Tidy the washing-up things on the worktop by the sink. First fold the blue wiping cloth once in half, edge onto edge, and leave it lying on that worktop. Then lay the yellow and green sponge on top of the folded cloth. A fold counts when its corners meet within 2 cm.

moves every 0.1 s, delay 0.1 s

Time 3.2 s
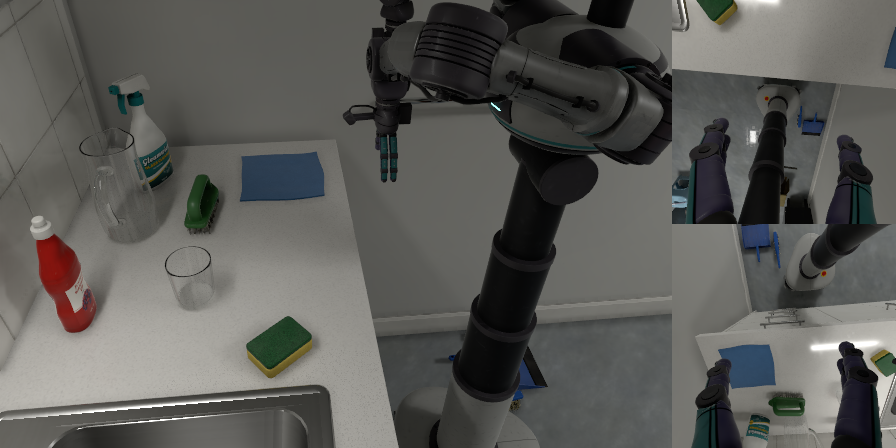C538 R527601487500600500510500401083t500450596i508549597m492549597e557516465 L520613436500600500490500599084t500550596i508451597m492451597e532550386

hold
R500501500 L500501500
R500505500e500506500 L500505500e500506500
R500511500e501512500 L500511500e500511500
R501516500e501517499 L501516500e500516500
R501520500e499519500 L501520500e500520500
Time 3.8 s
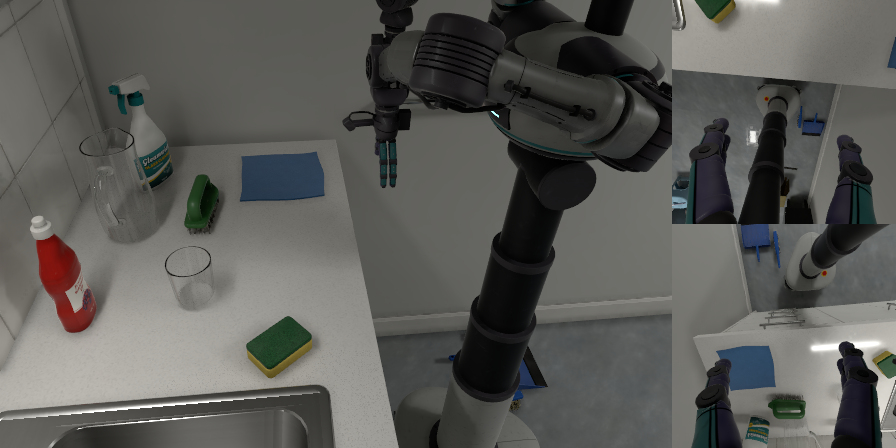C538 R527604487500600500510500401083t500450596i508549597m492549597e557519465 L520617436500600500490500599084t500550596i508451597m492451597e532552386

R500524500e497521503 L500524500e499523501
R500526500e496522503 L500526500e499523501
R500523500e498521501 L500523500e500522500
R500520500e500520500 L500520500e500521500
R500520500e500520500 L500519500e500520500
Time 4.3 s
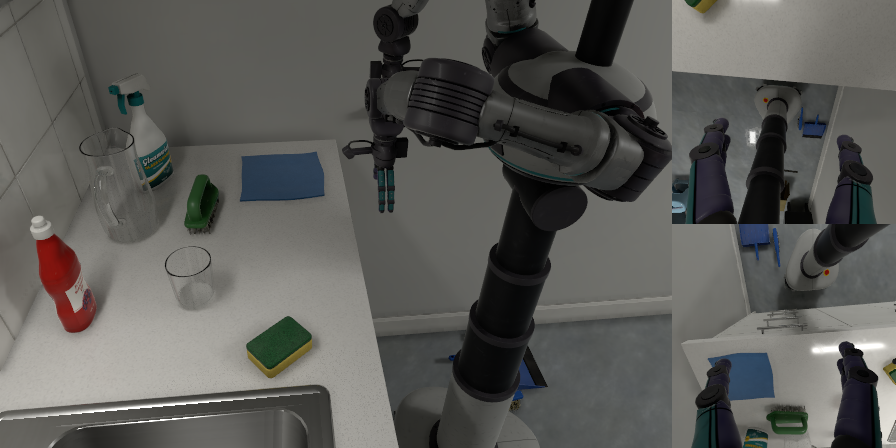C538 R527617487500600500510500401083t500450596i508549597m492549597e555530466 L520630436500600500490500599084t500550596i508451597m492451597e532564386

R501519500e501520499 L501519500e500520500
R501519500e501520500 L500520500e500520500
R500519500e501520500 L500519500e500520500
R500520500e500521500 L500520500e500520500
R500521500e500521500 L500521500e500521500
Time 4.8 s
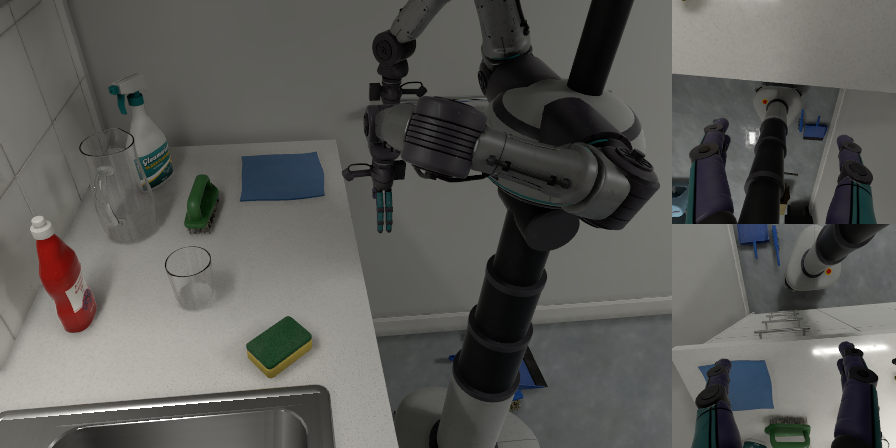C538 R527628487500600500510500401083t500450596i508549597m492549597e556541466 L520641436500600500490500599084t500550596i508451597m492451597e532575386

R500521500e500521500 L501521500e500521500
R500520500e500521500 L501520500e500521500
R501519500e501520499 L500519500e500520500
R501520500e500520500 L500520500e500520500
R500520500e500520500 L500520500e500520500
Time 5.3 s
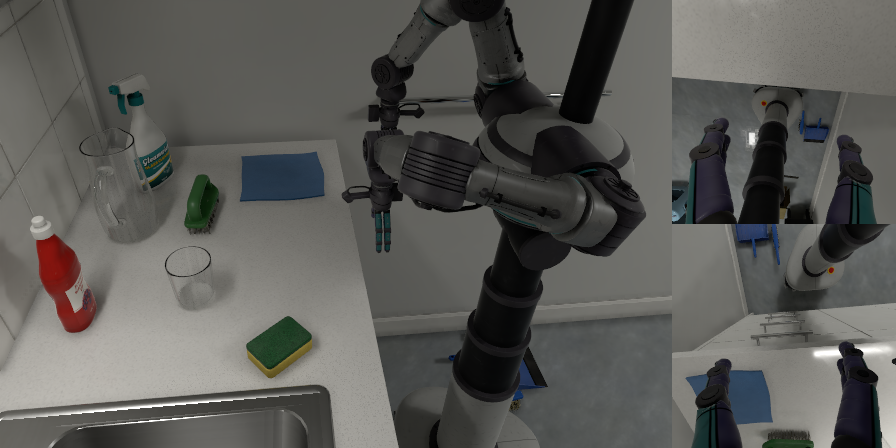C538 R527639487500600500510500401083t500450596i508549597m492549597e556552466 L520652436500600500490500599084t500550596i508451597m492451597e532586386

R500520500e500521500 L500520500e500520500
R500520500e501521499 L500519500e500520500
R500518500e502521499 L500518500e500520499
R500514500e505520497 L500515500e501518499
R500510500e504514497 L501510500e501512499
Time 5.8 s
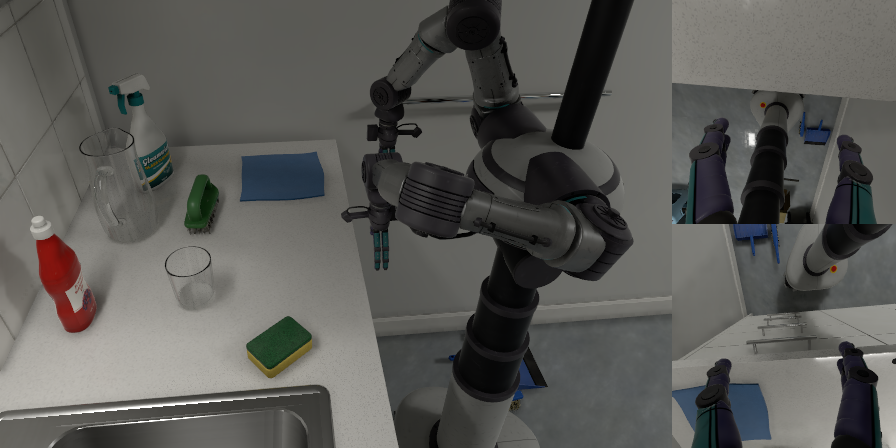C538 R527650487500600500510500401083t500450596i508549597m492549597e556564466 L520663436500600500490500599084t500550596i508451597m492451597e532597386

L501504500
hold
hold
hold
hold
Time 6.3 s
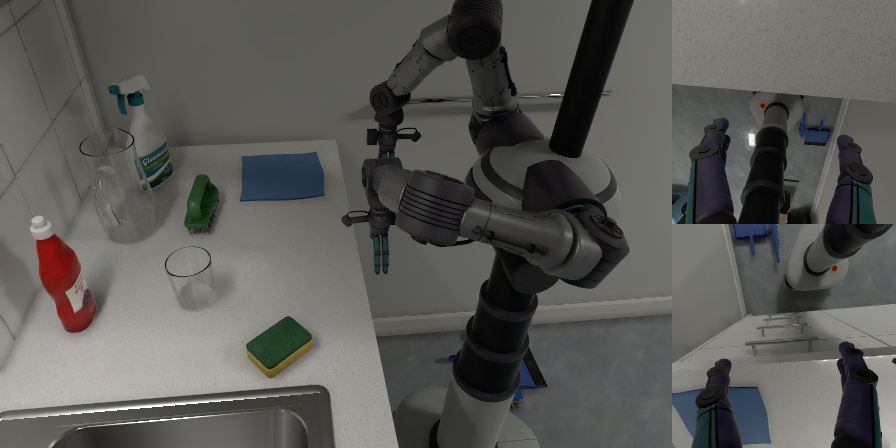C538 R527652487500600500510500401083t500450596i508549597m492549597e557567465 L520664436500600500490500599084t500550596i508451597m492451597e532600386

R490503506500500501500
R477505513500500502500
R466507519499500503500
R459509523499500504500
R456510525499499505500
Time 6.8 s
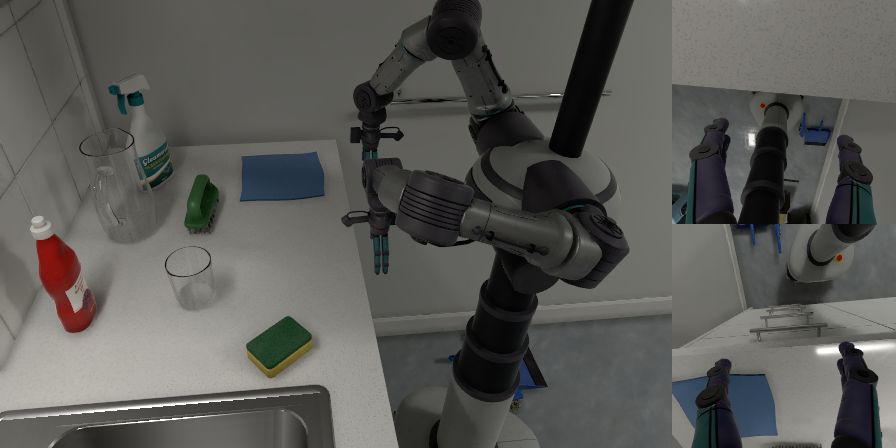C538 R516654494497600499510499401083t500450596i508549597m492549597e550570471 L520664436500600500490500599084t500550596i508451597m492451597e532601386

R455510525499499505500e470521521
R454510525500500505500
R454510525500500505500
R455510525499500505500
R456510525499500505500
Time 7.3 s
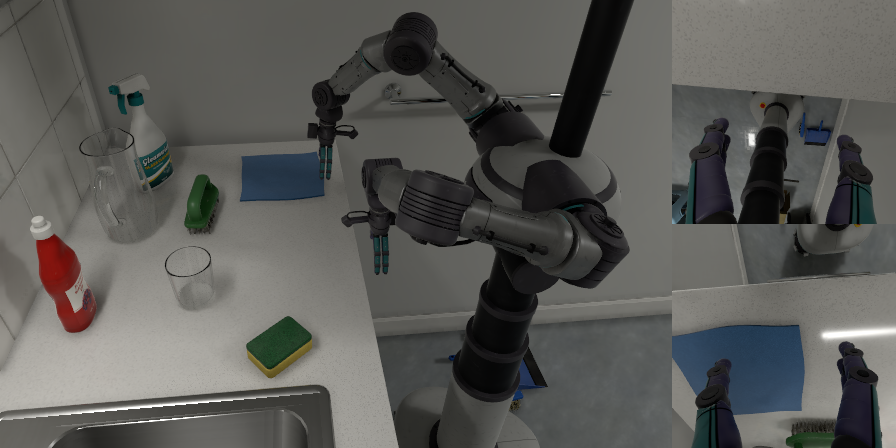C538 R491660507488599498511499401083t500450596i508549597m492549597e534582483 L520664436500600500490500599084t500550596i508451597m492451597e532600386

R461511522499499504500
R466512518500499503500
R473514514500500502500
R480515510
R484515508
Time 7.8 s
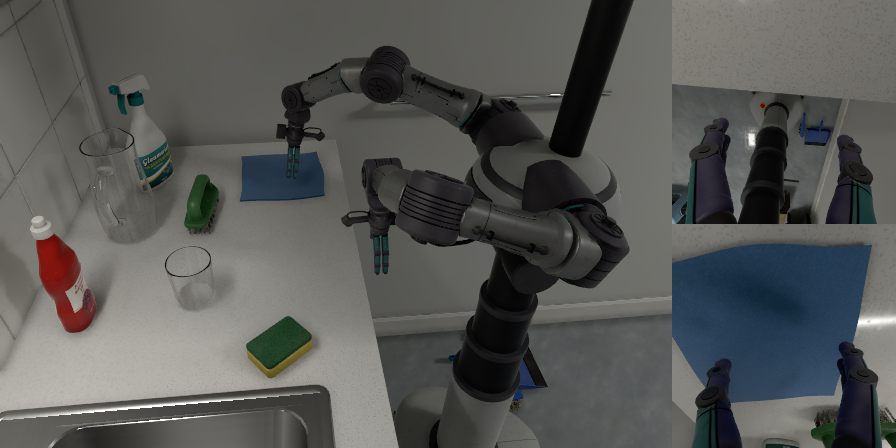C538 R473667518484599496512498401083t500450596i508549597m492549597e525601494 L520664436500600500490500599084t500550596i508451597m492451597e532600386

R487514507
R492509504
hold
hold
hold
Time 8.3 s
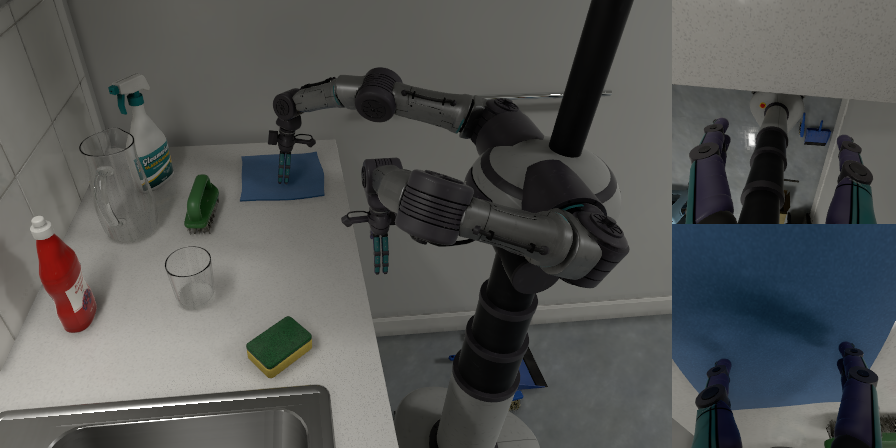C538 R468672520483599497511498401083t500450596i508549597m492549597e522613498 L520664436500600500490500599084t500550596i508451597m492451597e532600386

hold
hold
R501502500
R501504500
R500504500
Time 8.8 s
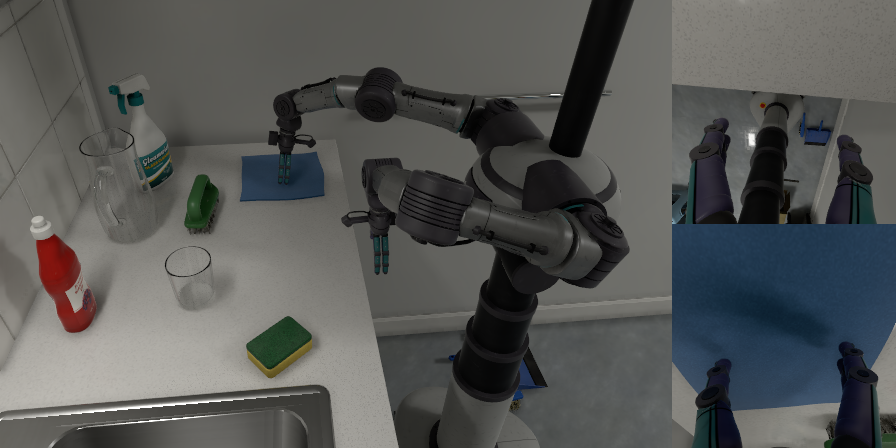C538 R468673520483599497512499401083t500450596i508549597m492549597e522613497 L520664436500600500490500599084t500550596i508451597m492451597e532600386

R500504500
R500504500
R500505500
R500505500500500501500
R500504500
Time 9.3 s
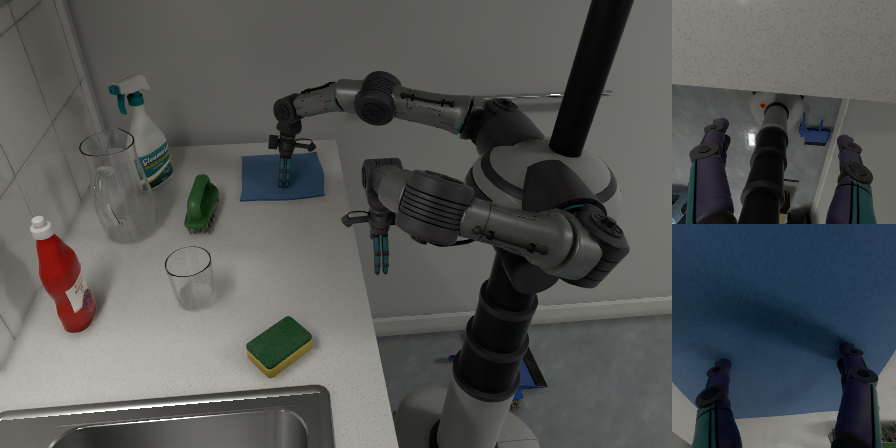C538 R468675520483598497512499401083t500450596i508549597m492549597e522615498 L520664436500600500490500599084t500550596i508451597m492451597e532600386

R500500500500500500500
hold
hold
R501500500
hold
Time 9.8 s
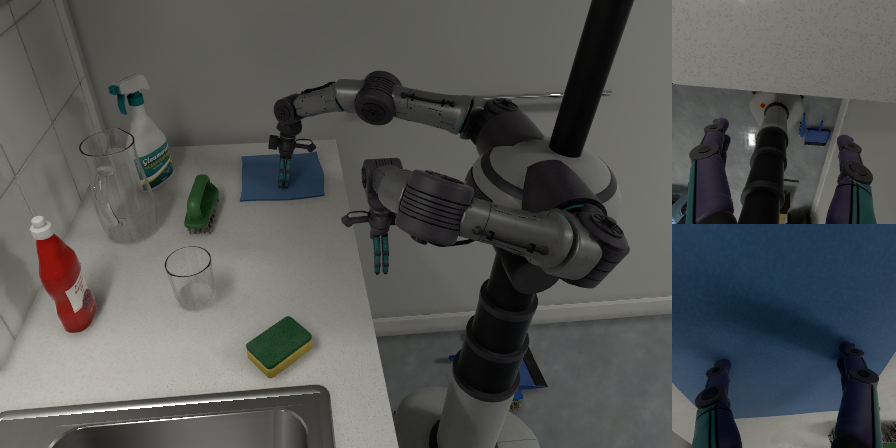C538 R468675520483598497512499401083t500450596i508549597m492549597e522615498 L520664436500600500490500599084t500550596i508451597m492451597e532601386

hold
R503500491
R506500481
R506500477
R506500477
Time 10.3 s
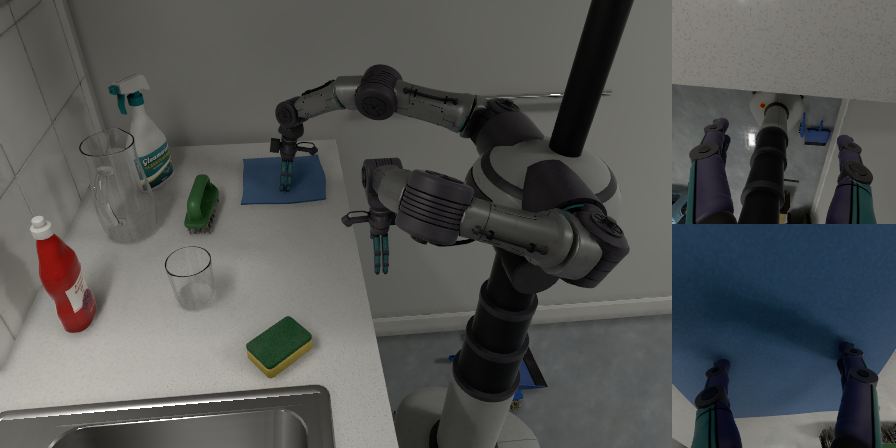C538 R469675515483598497512499401083t500449596i508549597m492549597e522610495 L520664436500600500490500599084t500550596i508451597m492451597e532600386

R507500477
R507501476
R507501476t500501501
R507500477i500501500
R507500477
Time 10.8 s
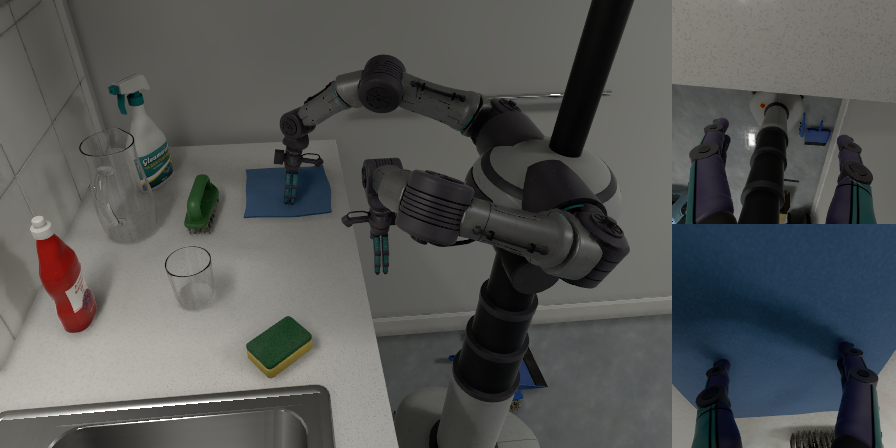C538 R473675502483598497512499401083t500449596i508549597m492549597e523602486 L520664436500600500490500599084t500550596i508451597m492451597e532600386

R507501477
R506501477t500502500
R506500477i500502499
R505495481
R504489486e505491486
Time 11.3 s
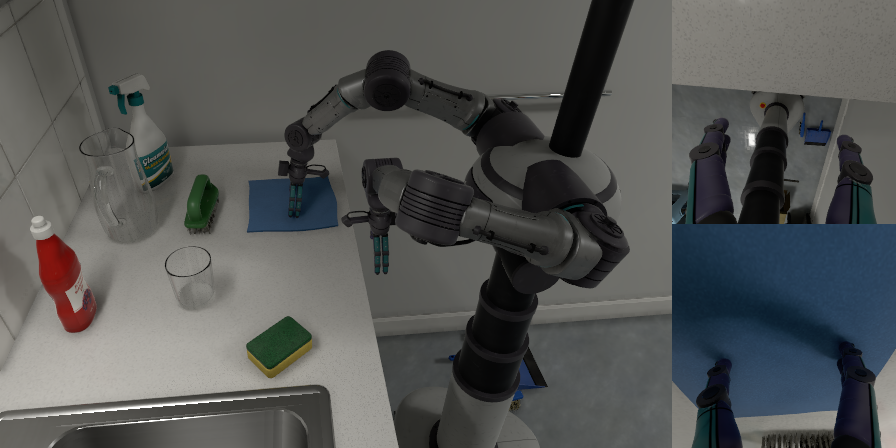C538 R476675490483598496512499401083t500451596i508549597m492549597e524597479 L520664436500600500490500599084t500550596i508451597m492451597e532601386

R502483492t500499500
R501482497i500499500
R500488500
hold
hold
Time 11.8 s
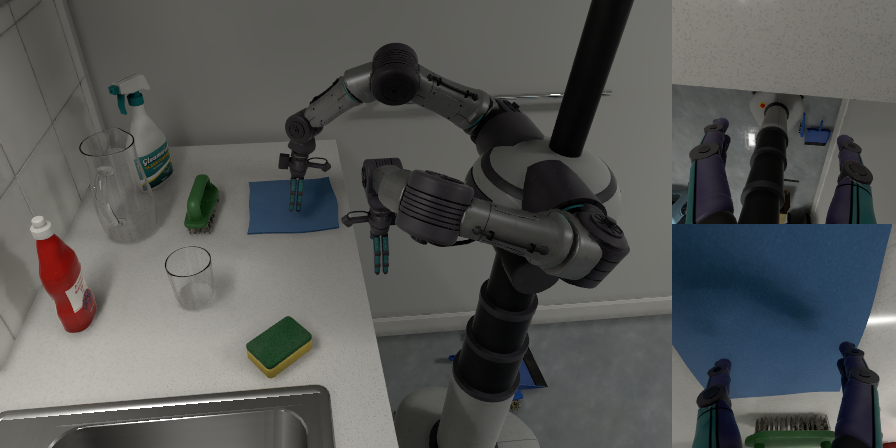C538 R477668487483598496512498401083t500450596i508549597m492549597e527592474 L520664436500600500490500599084t500550596i508451597m492451597e532601386

hold
R503499505500504499500t500503500i500496500m500497500 L497498502501503503500t500496500i500504500m500504500
R506498511500509498500t500507500i500493500m500493500 L493496505501507506500t500495500i500505500m500505500
R508497516499513497500t500510500i500490500m500490500 L490493508502510509500t500495500i500505500m500505500
R509496520499515497500t500511500i500489500m500489500 L487492509503512511500t500496500i500504500m500504500
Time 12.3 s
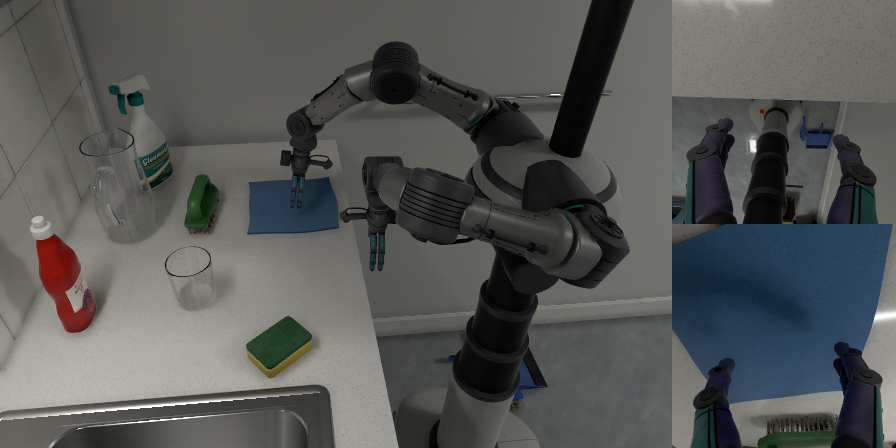C538 R478667490484599498503498400078t500455597i508544597m492544597e527592475 L518663437494600501497498600080t500546596i508455597m492455597e532600386

R511496521499517497500t500509500i500489500m500489500 L486492510503513512500t500496500i500504500m500504500
R511496521499518496500t500507500i500495500m500496500 L486492510503513512500i500504500m500504500
R510496521498517496500t500506500i500495500m500496500 L487492509503513512500t500497500i500504500m500504500
R510497521498517496500t500501500i500497500m500498500 L486492509503513512500t500497500i500504500m500504500
R511497522499517496500t500510500i500487499m500487499 L486492509503513512500i500504500m500504500
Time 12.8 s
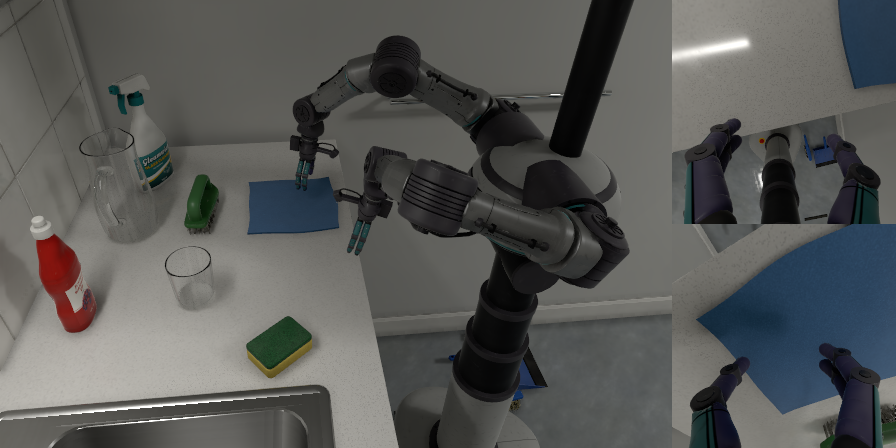C538 R484665502491600499471496404055t500467597i508533597m492534597e528591479 L510659443474596511522495597069t500541596i508461597m492461597e533598388

R511498522499517496500t500497500i500499500m500499500 L486492510503513512500t500497500i500504500m500504500
R511502523499517496500t500500499m500500499e497505508 L486493510503513512500t500497500i500504500m500504500
R511506524499516497500t500498499m500504500e496508509 L485494510503513512500t500497500i500504500m500504500
R510507520499512497500 L484497510503514511500t500497500i500504500m500504500
R508506514500509498500 L484500511503514511500t500497500i500505500m500505500
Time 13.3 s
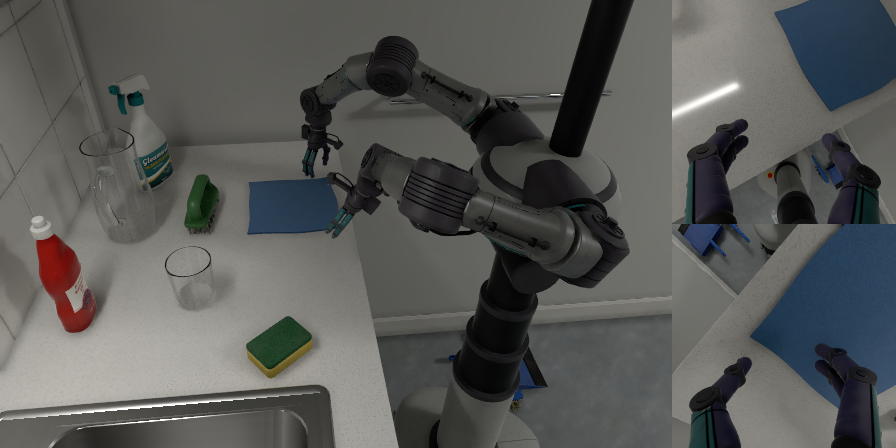C538 R490667514497600498443497418051t500468596i508530597m492531597e527592484 L502655448458587525546497589060t500537596i508466597m492466597e534597388

R504504507500505499500 L483502511503513512500t500497500
L483504511503513512500t500497500i500505500m500505500
L483505511503513512500t500497500i500505500m500505500
L482504511503513512500t500496500i500505500m500505500
L482504512503513512500t500496500i500505500m500505500
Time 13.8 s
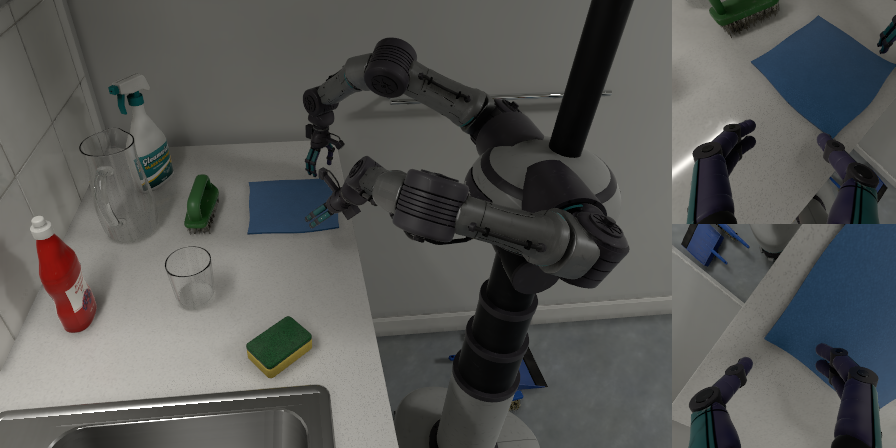C538 R492668517499600498438498421051t500468596i508531597m492531597e526594486 L492657455448575541567505574049t500533596i508473597m492473597e532602389

L482505512503513512500t500496500i500505500m500505500
L481508513503512511500t500497500i500505500m500505500
L480512515503509508500t500496500i500505500m500505500
L481516517501505505500t500496500i500505500m500505500
L482519517500503502500t500495500i500505500m500505500
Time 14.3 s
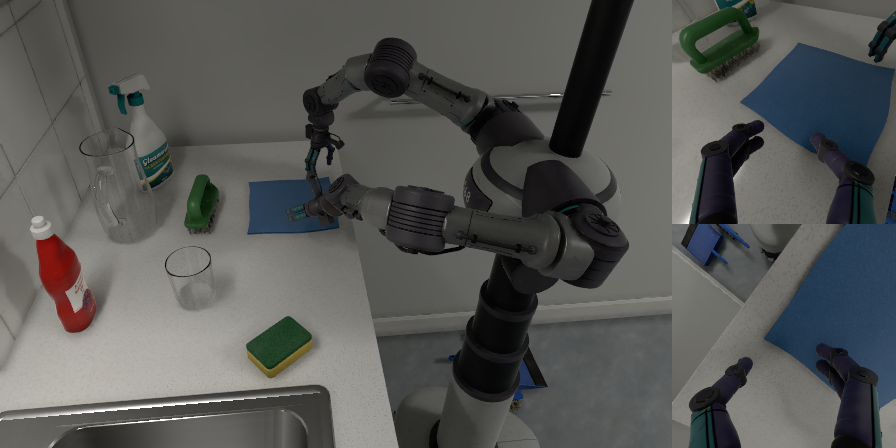C538 R492668517499600498438498421051t500468596i508531597m492531597e526594486 L482662463446563556579515560037t500527596i508479597m492479597e530611393

L485517515500501501500t500495500i500505500m500505500e502521525
L488513512t500495500i500506500m500506500e502524517
L493508507t500495500i500506500m500506500e502515510
Lt500494500i500506500m500506500
Lt500494500i500506500m500506500
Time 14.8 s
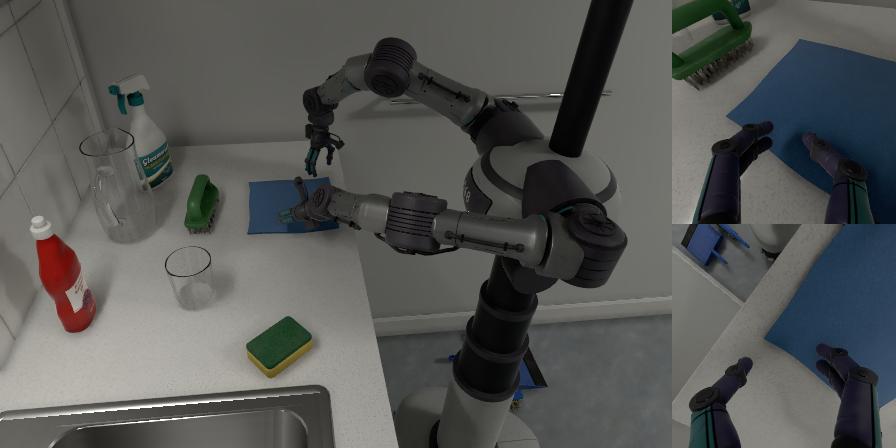C538 R492668517499600498438498421051t500468596i508531597m492531597e526594486 L475669469445562557579517558023t500520596i508487597m492487597e531621404

Lt500494500i500506500m500506500
Lt500494500
Lt500494500
Lt500494500
R501500500 Lt500497499i500502499m500502499
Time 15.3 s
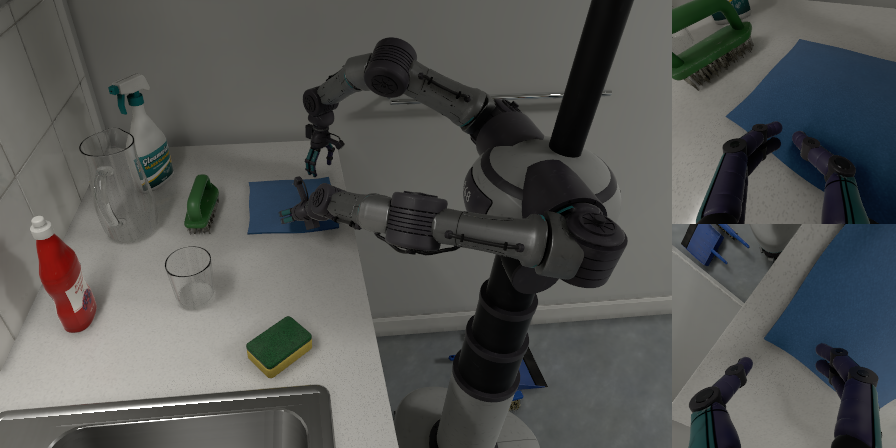C538 R492668517499600498438498421051t500468596i508531597m492531597e526594486 L475669469445562557579517558008t500512596i508493597m492493597e531621404

R501502500 Lt500497500i500500499m500500499
R502504499
R502505499 Li500499500m500499500
R502505499 Lt500499500
R502505499
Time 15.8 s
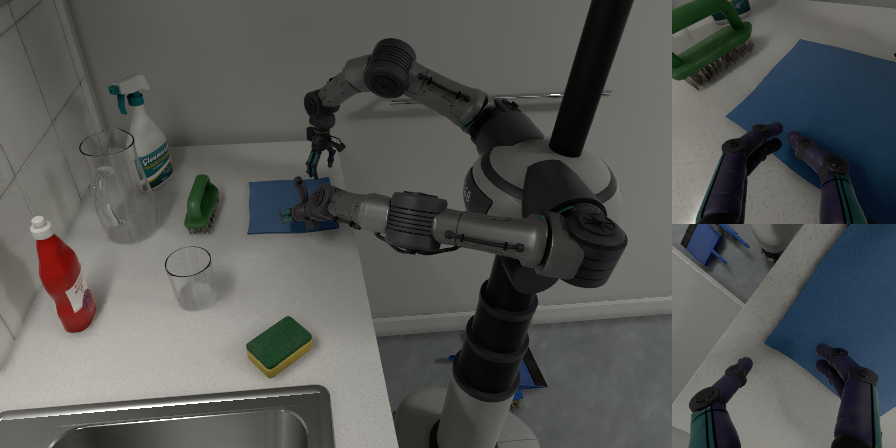C538 R492670517499600498438498421051t500468596i508531597m492531597e526594486 L475669469445562557579517558004t500508596i508494596m492494596e531621404

R502505499
R502505499500501500500
R502505499
R501505499
R501506499
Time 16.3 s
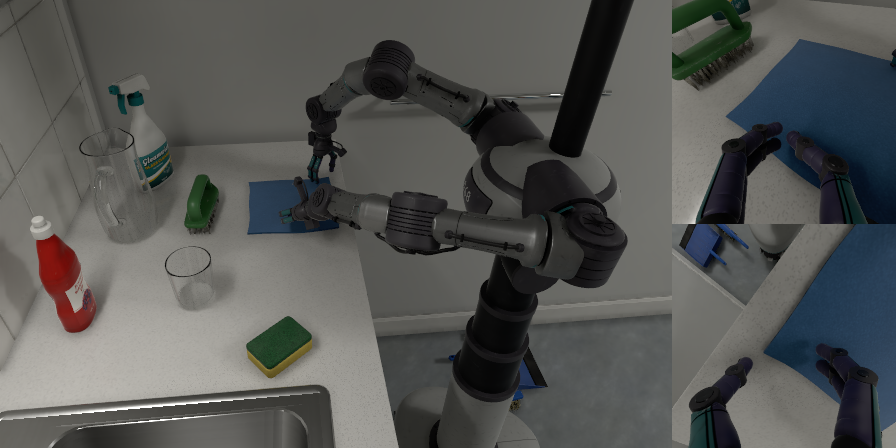C538 R493673516499600498438498422051t500468596i508531597m492531597e525595486 L475669469445562557579517558003t500508596i508493596m492493596e531621404

R501505499
R501505500
R500505500
R500505500
R500500500
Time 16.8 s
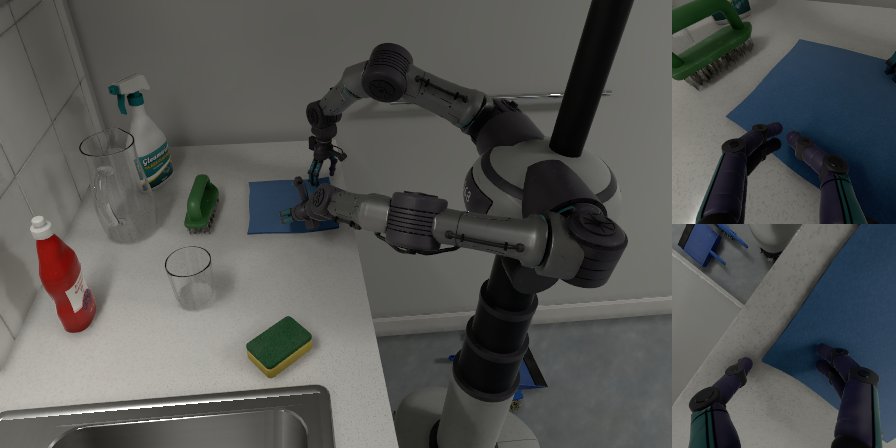C538 R493675516498600498438498422051t500468596i508531597m492531597e525597487 L476669469445562557579517558003t500508596i508493596m492493596e531621404

R500499500
hold
hold
hold
hold
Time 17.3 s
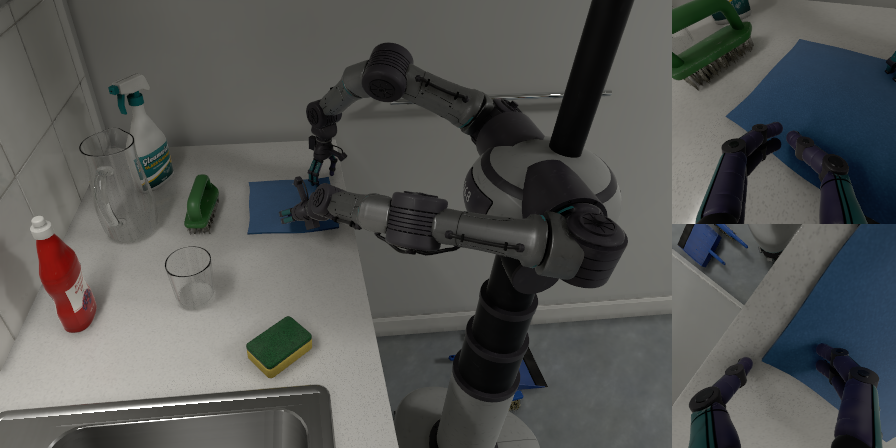C538 R493675516498600498438497422051t500468596i508531597m492531597e525597487 L476669469445562557579517558003t500508596i508493596m492493596e531621404

R500500499t500502500i500499500m500499500 L502504500
R499501498t500505500i500495500m500495500 L503508501
R498501498t500505500m500495500 L504509501e499510499
R499501498t500504500i500495500m500495500 L503508501e500512496
R499500498t500504500i500495500m500495500 L501507500e501506499
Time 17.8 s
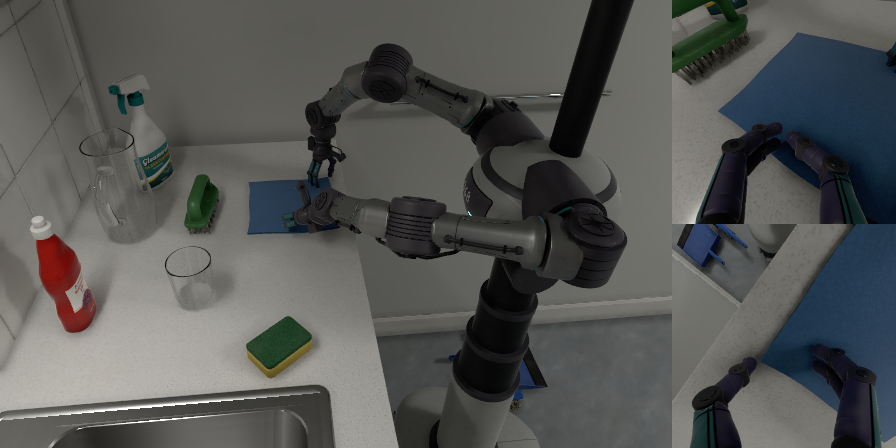C538 R493675515498600498438497422044t500472596i508528597m492528597e525597487 L477672469445562557579517558003t500508596i508493596m492493596e531623404

R498501498t500505500i500495500m500495500 L500505500e501503501
R498501498i500495500m500495500 L501504500
R499500498t500505500i500495500m500495500 L500504500
R499501498t500505500i500495500m500495500
R498501498t500505500
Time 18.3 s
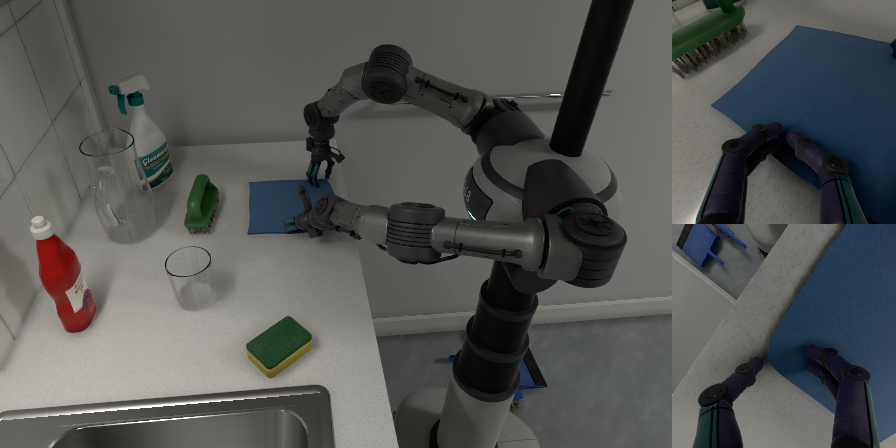C538 R492675514498600498438497422033t500478596i508522596m492522596e524597486 L477675469445562557579517558003t500508596i508493596m492494596e531626404

R498500498t500505500i500495500m500496500 Lm500499501
R499500498t500505500m500496501
R498501498t500505500i500496501m500496501
R498501498t500505500i500496500m500496500
R499501498t500505500i500496500m500495500 Lm500499501
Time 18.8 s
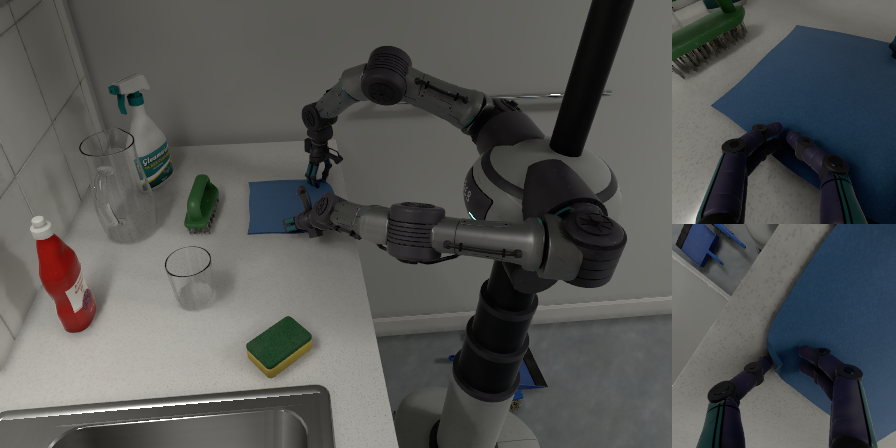C538 R491675513498600498438498422020t500485596i508516596m492516597e524598485 L477674469445562557579517558003t500508596i508493596m492494596e531626404

R498501498t500505500i500496500m500495500
R498501498t500505500i500496501
R499501498t500506500i500496501m500496501
Rt500506499i500496500m500496500 Lm500498502
Rt500506499i500495500m500495500
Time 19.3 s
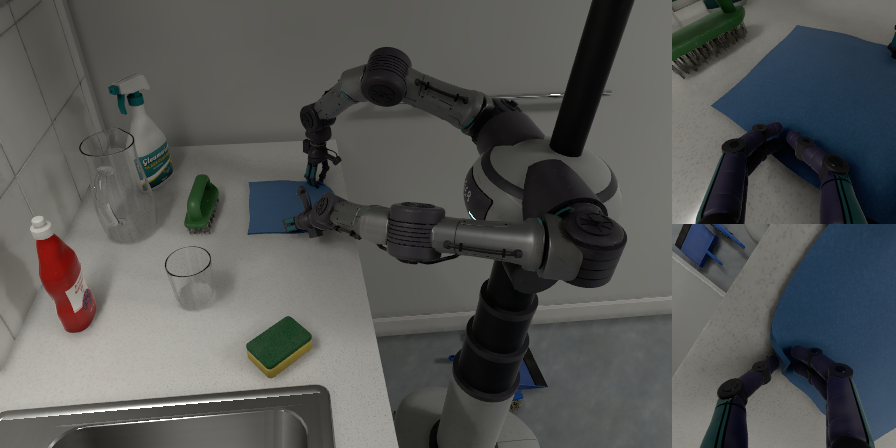C538 R490675512498600498438498422009t500491597i508511597m492512597e524598484 L477674469445562557579517558003t500508596i508493596m492494596e531626404

R500501500t500506499i500495500m500495500
Rt500506500i500495500m500495500 Lm500498501
Ri500494500m500494500
Rt500507499i500494500m500494500
R500501500500499500500t500502498i500493499m500493499
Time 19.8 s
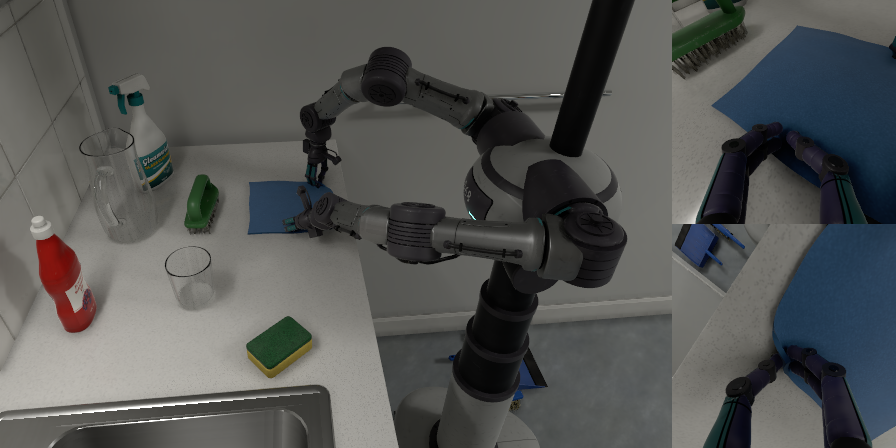C538 R490675511498600498438497422003t500494598i508508598m492509598e524598484 L477674469445562557579517558003t500508596i508493596m492494597e531626404

R500498498502496501500i500492499m500497499
R500494496504492501500i500491499 L500502500
R500490493505489502500i500492499 Lm500497501
R500487492506487503500t500508497i500495497m500494498
R500486492506486503500t500512495i500493495m500491497
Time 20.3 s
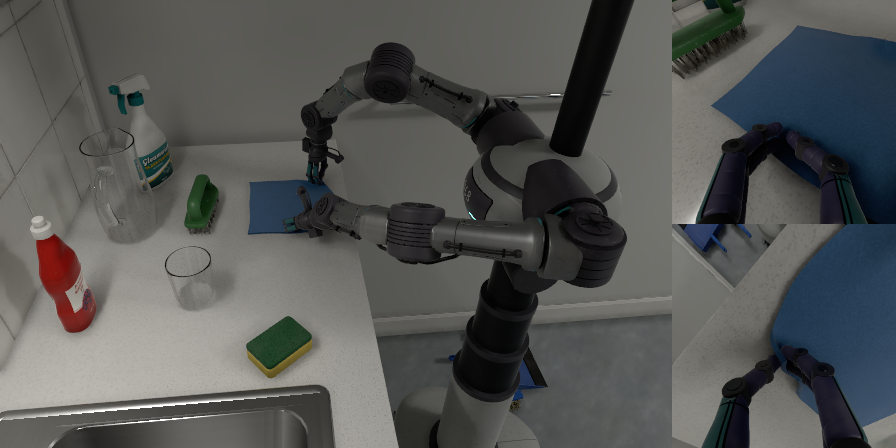C538 R490672509496600504448501414001t500492597i508503599m492508598e525595481 L477674469445562557579517558003t500508596i508493596m492493597e531626404

R500487492506485502500
R500490492506486502500 L500501500
R500492492506486503500 Lm500497501
R501494493506486503500
R501496493506486503500
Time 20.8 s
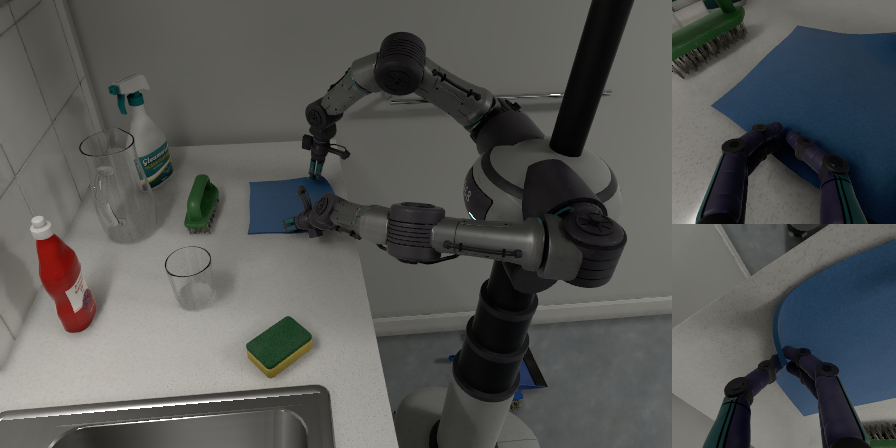C538 R490666505488598513473509404000t500495597i508504597m492506598e529588476 L477674469445562557579517558003t500508596i508493596m492493597e531626404

R500496493506486503500
R500496493506486502500e506495491
R501496493506486502500e506495491
R501497493506486503500 Lm500498501
R500497493506486503500
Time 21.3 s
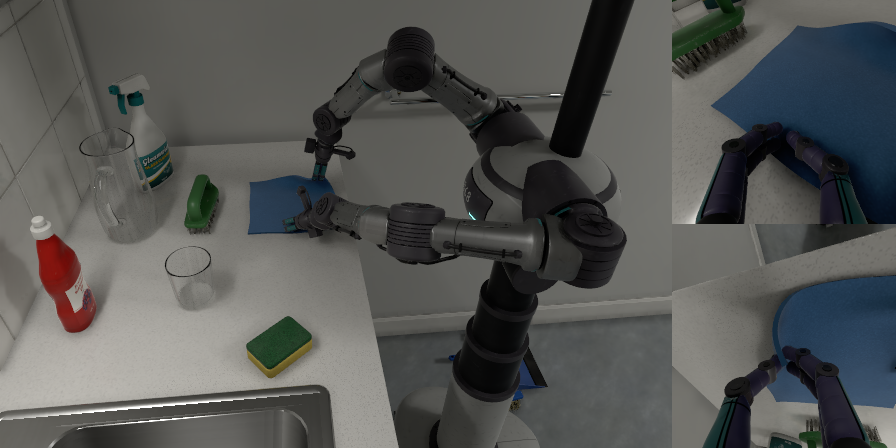C538 R490664502479596520498520402000t500495597i508504597m492506598e532585472 L477674469445562557579517558004t500508596i508493596m492493597e531626404

R500497493506486503500
R500496493506486503500
R501496493506486503500
R501496493506486502500
R501497493506486502500
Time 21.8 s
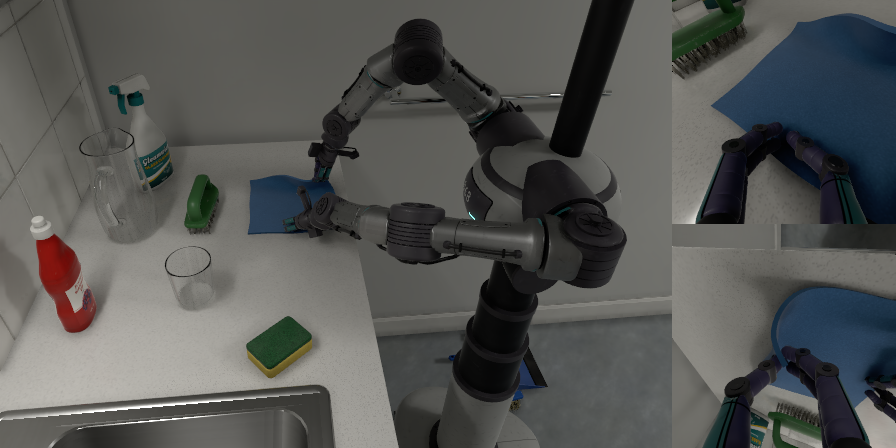C538 R490662498468592523523531408000t500495597i508503597m492506598e536581471 L477674469445562557579517558004t500508596i508493596m492493597e531626404

R501497493506486503500
R500497493506486503500
R500496493506486503500
R501496493506486503500
R501497493506487503500t500508496
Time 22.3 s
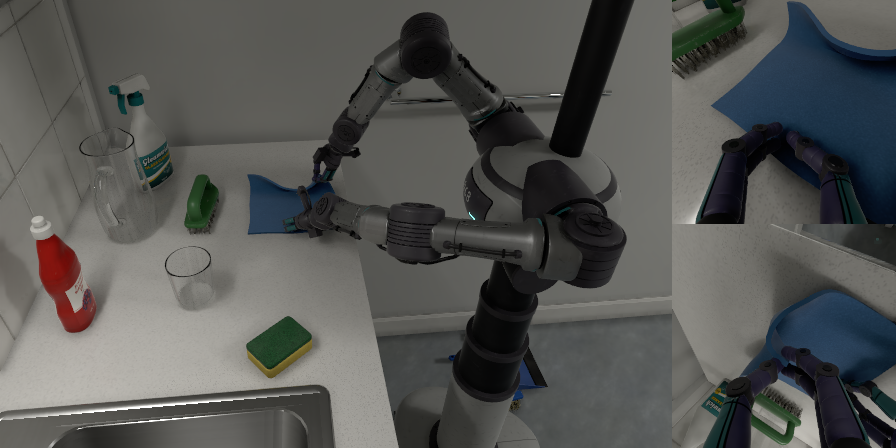C538 R490660494457587524544543421000t500496596i508503597m492501596e538578471 L477674469445562557579517558004t500508596i508493596m492493597e531626404

R501498493506487502500m500498499
R502500491506486502500
R502501490506486503500
R502502491506486503500
R502503491506486502500
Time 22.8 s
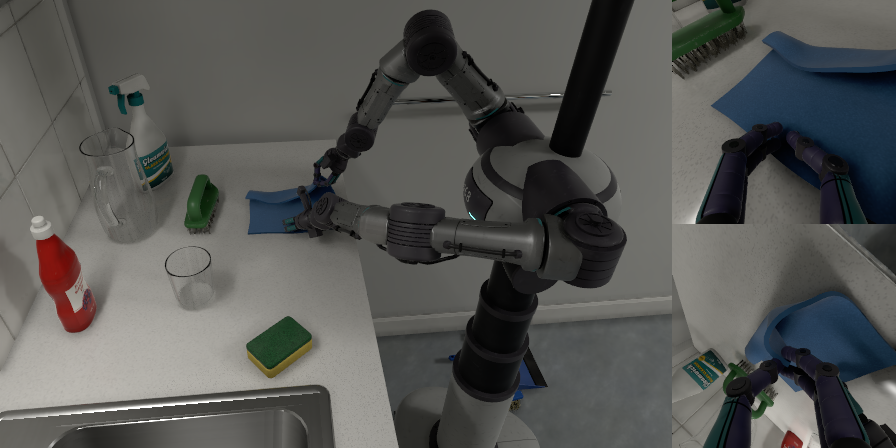C538 R491660489447582521559554440000t500496596i508503597m492501595e540577470 L477674469445562557579517558004t500508596i508493596m492493597e531626404

R503503491506486502500
R503502490506486503500
R503502490506486503500
R502502490506486503500
R502502490506486503500
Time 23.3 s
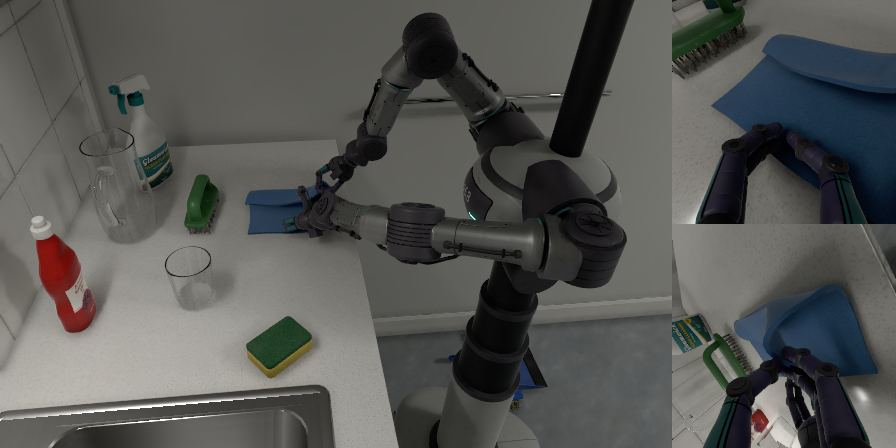C538 R492661484438577515569563464000t500497596i508503597m492501595e540577468 L477674469445562557579517558004t500508596i508493596m492493597e531626404

R502503491506486502500
R502503491506486502500
R503504490505486503500
R505508488504488502500
R505513487504491502500
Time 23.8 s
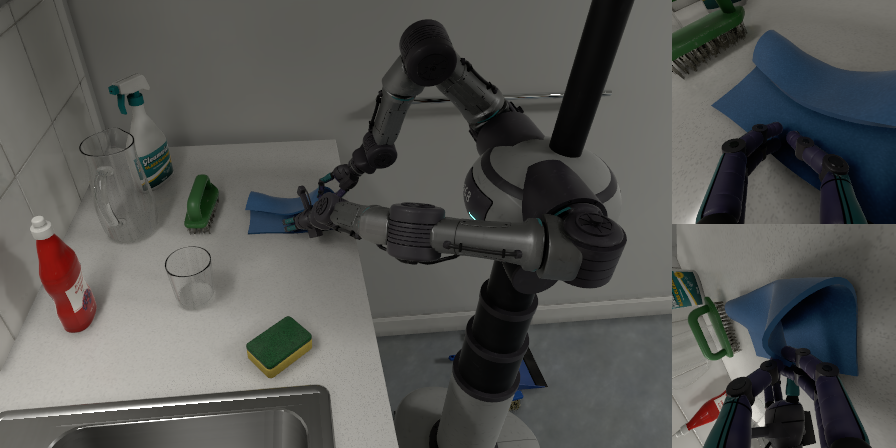C538 R493663478432573506572569490000t500497596i508503597m492501595e539579465 L477674469445562557579517558004t500508596i508493596m492493597e531626404

R506517488
R506517490e492513492
R504510494e494507499
R501503498e498502501
hold
